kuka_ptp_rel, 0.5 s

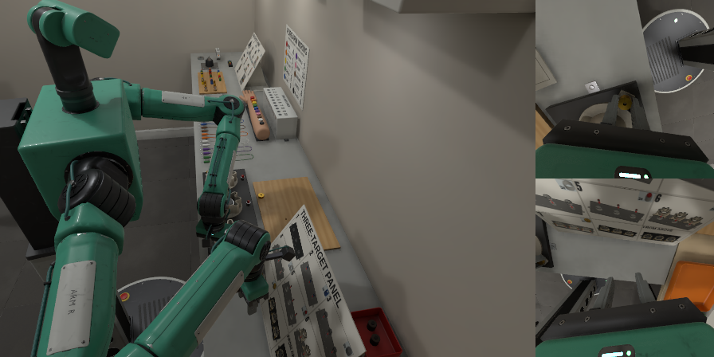R joints 118 98 -121 138 -95 91 -148, 337 -424 197, 0 0 -100, 15 -99 0, 38. L joints 80 -3 -115 108 72 -71 -10, 326 -110 18, 0 1 -100, -80 59 0, 23. Torso joints 687. Base. Camera 215 -825 900, 29 73 -62, 94 -34 3

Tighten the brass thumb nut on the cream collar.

R: PTP_REL {A1 -0.05, A2 -0.09, A3 -0.10, A4 0.01, A5 -0.09, A6 -0.12, A7 0.09}
L: PTP_REL {A1 0.40, A2 -0.27, A3 -0.59, A4 -0.12, A5 0.26, A6 0.52, A7 -3.18}
L: GRIP(0.1)
